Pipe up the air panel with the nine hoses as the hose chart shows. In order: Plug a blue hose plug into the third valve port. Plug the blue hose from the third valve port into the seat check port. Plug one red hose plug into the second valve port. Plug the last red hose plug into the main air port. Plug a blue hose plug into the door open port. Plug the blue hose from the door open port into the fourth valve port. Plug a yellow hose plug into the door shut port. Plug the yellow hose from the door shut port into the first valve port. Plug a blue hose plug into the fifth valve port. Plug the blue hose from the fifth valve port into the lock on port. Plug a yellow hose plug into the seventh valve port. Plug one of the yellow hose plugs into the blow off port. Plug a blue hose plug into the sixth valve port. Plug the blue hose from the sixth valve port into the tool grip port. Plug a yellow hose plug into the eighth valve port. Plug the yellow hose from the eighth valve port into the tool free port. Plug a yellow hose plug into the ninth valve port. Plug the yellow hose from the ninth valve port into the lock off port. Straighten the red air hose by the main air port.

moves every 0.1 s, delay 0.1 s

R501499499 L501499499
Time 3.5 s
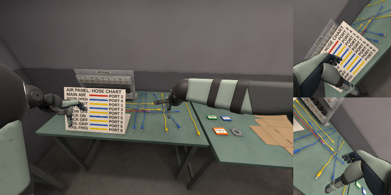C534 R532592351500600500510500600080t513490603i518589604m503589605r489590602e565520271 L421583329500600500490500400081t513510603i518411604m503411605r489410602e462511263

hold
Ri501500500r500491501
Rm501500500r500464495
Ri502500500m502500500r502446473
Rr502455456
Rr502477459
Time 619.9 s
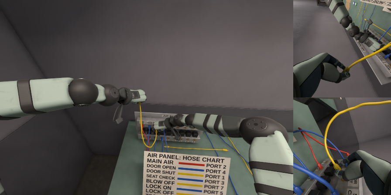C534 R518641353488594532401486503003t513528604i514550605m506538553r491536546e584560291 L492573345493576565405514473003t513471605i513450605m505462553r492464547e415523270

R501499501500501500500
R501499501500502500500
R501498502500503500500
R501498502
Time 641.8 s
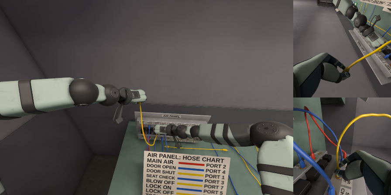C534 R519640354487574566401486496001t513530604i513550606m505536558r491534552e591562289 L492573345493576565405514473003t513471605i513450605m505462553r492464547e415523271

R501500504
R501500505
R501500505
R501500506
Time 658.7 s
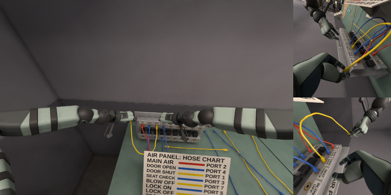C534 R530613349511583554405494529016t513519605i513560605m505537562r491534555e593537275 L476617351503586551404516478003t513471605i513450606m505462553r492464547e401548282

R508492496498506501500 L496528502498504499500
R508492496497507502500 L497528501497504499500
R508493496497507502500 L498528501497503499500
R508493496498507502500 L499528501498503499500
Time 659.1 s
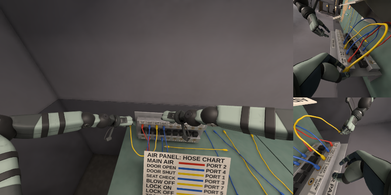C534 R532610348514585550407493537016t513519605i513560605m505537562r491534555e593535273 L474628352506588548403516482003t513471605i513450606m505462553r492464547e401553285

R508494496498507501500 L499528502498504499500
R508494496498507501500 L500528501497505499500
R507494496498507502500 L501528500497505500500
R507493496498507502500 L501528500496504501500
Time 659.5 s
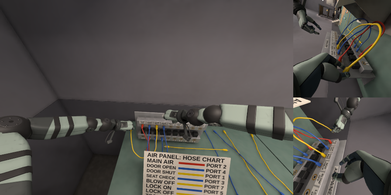C534 R536608346517587546413492548016t513519605i513560605m505537562r491534555e594533270 L474642353510590543402517488003t513471605i513450606m505462553r492464547e404561291

R507493496497507502500 L502528500496504501500
R508495496497507502500 L503527499496505500500
R507495496498507502500 L504527499496505500500e511520512
R507495496498507501500 L504527499496505500500
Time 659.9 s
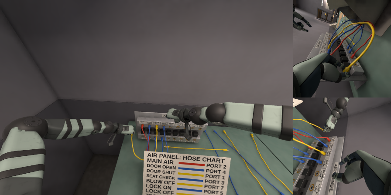C534 R539606345519589541417492556016t513519605i513560605m505537562r491534555e594532268 L475653353512592537402516493003t513471605i513450606m505462553r492464547e407565295

R507495496498507501500 L505528499497505500500
R507496497498507501500 L507528500497505500500
R507496497497507502500 L510528500497506500500
R507497497497507502500 L513527499497506500500
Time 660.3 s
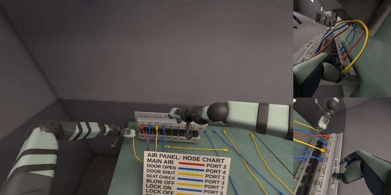C534 R542605344521591535424493565016t513519605i513560605m505537562r491534555e594530266 L478667353515594531401516501003t513471605i513450606m505462553r492464547e415576301

R507497497498507502500 L515524499497506500500
R507497496498507501500 L518519500498506500500
R507497496498507501500 L520514500498505500500
R506499496498506501500 L520509500499503501500
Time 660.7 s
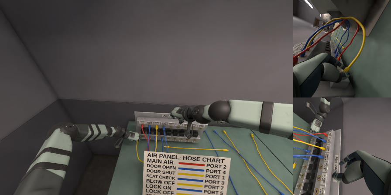C534 R544604343522593530431493572016t513519605i513560605m505537562r491534555e594529265 L484675353518595526402516508003t513471605i513450606m505462553r492464547e421582304

R505499497498505502500 L519505501499502501500
R504499498 L516503501499502500500
R503499498499502501500 L512501500t500489496
L506500499
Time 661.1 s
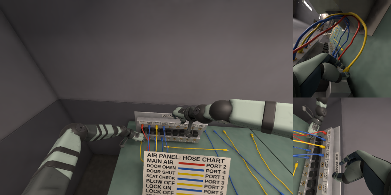C534 R546604342522594526436494576016t513519605i513560605m505537562r491534555e594528264 L492678354518596523402516511003t513471605i513450606m505462553r492464547e429587306

R499499499500501500500
R499499499
hold
L500499499
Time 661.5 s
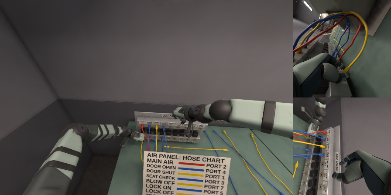C534 R546604342522594526436494577016t513519605i513560605m505537562r491534555e594528264 L493678354518596524402516511003t512471605i513450606m505462553r492464547e430587306

hold
L501498499
R500500498
L500498499
R500500499
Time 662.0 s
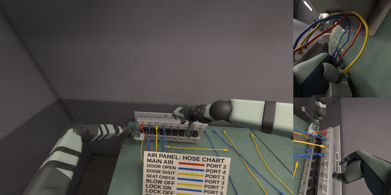C534 R546604342522594526436494577016t513519605i513560605m505537562r491534555e594528264 L493677354518595524402516511003t512471605i513450606m505462553r492464547e430586306

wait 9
L500499499
hold
hold
hold
hold
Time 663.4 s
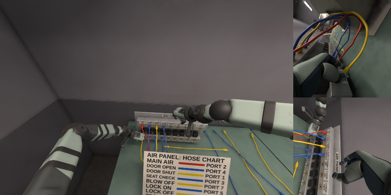C534 R546604342522594526436494577016t513519605i513560605m505537562r491534555e594528264 L493677354518595524402516511003t512471605i513450606m505462553r492464547e430586306

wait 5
Lt502489497i502512496
hold
hold
hold
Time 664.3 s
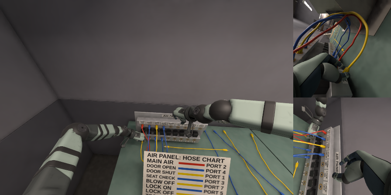C534 R546604342522594526436494577016t513519605i513560605m505537562r491534555e594528264 L493677354518595524402516511003t513472605i513451606m505462553r492464547e430586306

hold
hold
hold
hold
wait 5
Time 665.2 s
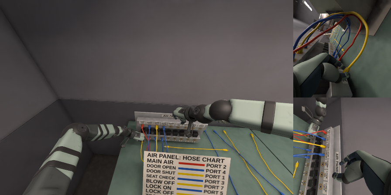C534 R546604342522594526436494577016t513519605i513560605m505537562r491534555e594528264 L493677354518595524402516511003t513472605i513451605m505462553r492464547e430586306

hold
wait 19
L500498499501500500500
L500497499503499501500
L500497500504498501500
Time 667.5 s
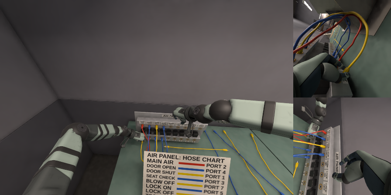C534 R546604342522594526436494577016t513519605i513560605m505537562r491534555e594528264 L493677354518595525402515511003t513472605i513451605m505462553r492464547e429586306

L500497500504497501500
L500497500
L500498500
L500499501501500500500
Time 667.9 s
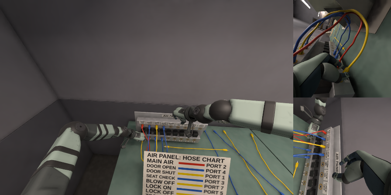C534 R546604342522594526436494577016t513519605i513560605m505537562r491534555e594528264 L493676355516594529401514509003t513472605i513451605m505462553r492464547e429584306

L501499501
hold
L500499500
L500499501
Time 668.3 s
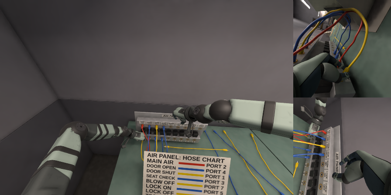C534 R546604342522594526436494577016t513519605i513560605m505537562r491534555e594528264 L493676356516594530401514509003t513472605i513451605m505462553r492464547e429585306

L500499501
hold
hold
hold
L500498500501500500500
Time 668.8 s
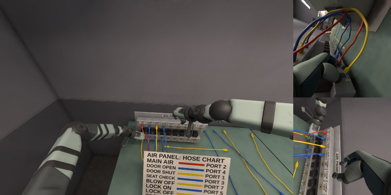C534 R546604342522594526436494577016t513519605i513560605m505537562r491534555e594528264 L493676356516594530401514509003t513472605i513451605m505462553r492464547e429585307

L500498500503499500500
L500498500505499499500
L500498499505500499500e495504498
L500498499505500500500
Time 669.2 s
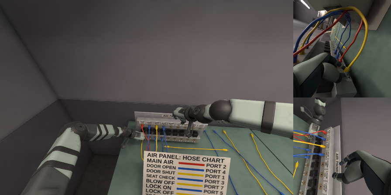C534 R546604342522594526436494577016t513519605i513560605m505537562r491534555e594528264 L493676356516593534401514509003t513472605i513451605m505462553r492464547e429585307

L499498500505499500500
L500499499505499499500
L500498499505499499500
L500498499505500500500
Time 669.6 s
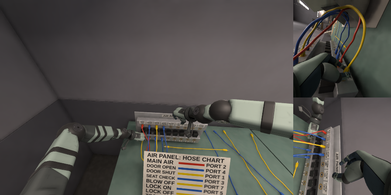C534 R546604342522594526436494577016t513519605i513560605m505537562r491534555e594528264 L493676356516590540401514509003t514472605i513451605m505462553r492464547e426585306

L500498500505500500500
L500498500505499499500
L499498499505499499500
hold
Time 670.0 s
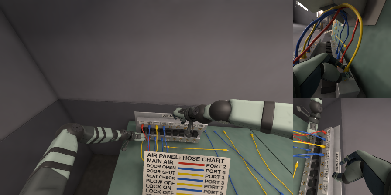C534 R546604342522594526436494577016t513519605i513560605m505537562r491534555e594528264 L493675357517587547401514509003t514472605i513451605m505462553r492464547e425585305

L500499500
hold
hold
Lt500486495i502512495
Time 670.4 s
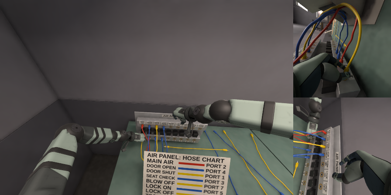C534 R546604342522594526436494577016t513519605i513560605m505537562r491534555e594528264 L493675357517586548401514509003t514472605i513451605m505462553r492464547e425585305

Lt501477490i504521490m500500501r500500501
Lt502467483i506530482
hold
Li507531482r500500499
Lm500500499
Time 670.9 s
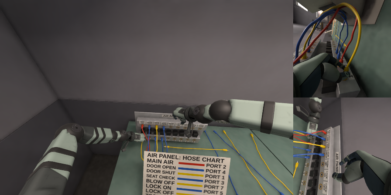C534 R546604342522594526436494577016t513519605i513560605m505537562r491534555e594528264 L493675357517586548401514509002t514471605i514451605m505462553r492464548e425585305

hold
L501499501
L501499502
hold
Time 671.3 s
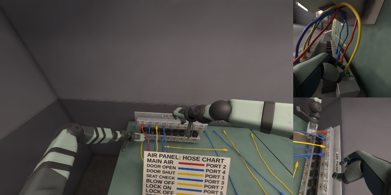C534 R546604342522594526436494577016t513519605i513560605m505537562r491534555e594528264 L493675357517586548401514509002t514471604i513451605m505462553r492464547e425586305

L500498503
L500498504501500500500
hold
L500499503
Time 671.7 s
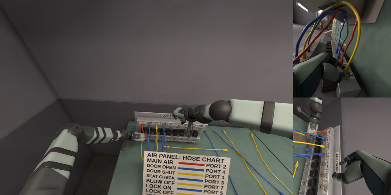C534 R546604343522594526436494577016t513519605i513560605m505537562r491534555e594528264 L493675358517586548401514510002t514471604i513451605m505462553r492464547e426586306

L500499504
L500498504
L500498505
hold
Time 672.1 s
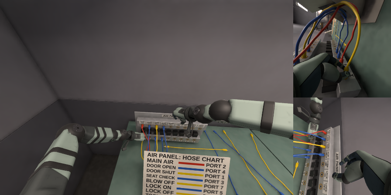C534 R546604343522594526436494577016t513519605i513560605m505537562r491534555e594528265 L493675358517586548401514510001t514471604i513451605m505462553r492464547e426586306

L500499505
L499499506
L499499507
hold
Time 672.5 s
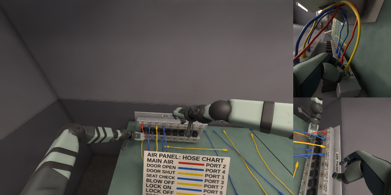C534 R546604343522594526436493577016t513519605i513560605m505537562r491534555e594528265 L493675359517586548401514510001t515470604i513451605m505462553r492464547e426586306

L499499508
L499499509
L499499510
Lt499469484
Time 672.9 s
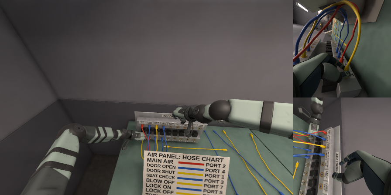C534 R546604343522594526436493577016t513519605i513560605m505537562r491534555e594528266 L493675360517586547401514510001t516470604i513451605m505462553r492464547e427587307

L498499511t501468483
hold
hold
hold
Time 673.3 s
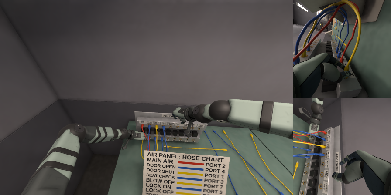C534 R546604343522594526436493577016t513519605i513560605m505537562r491534555e594529266 L493675360517586547402514511001t517470604i513451605m505462553r492464547e427587307

L498499511
hold
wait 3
L498499511
hold
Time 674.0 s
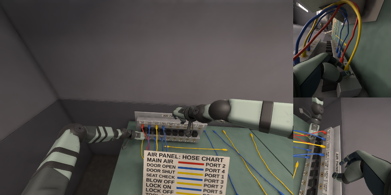C534 R546604343522594526436493577016t513519605i513560605m505537562r491534555e594529266 L493675361517586547402514511001t517470604i513451605m505462553r492464547e427587307

hold
L497499508
hold
hold
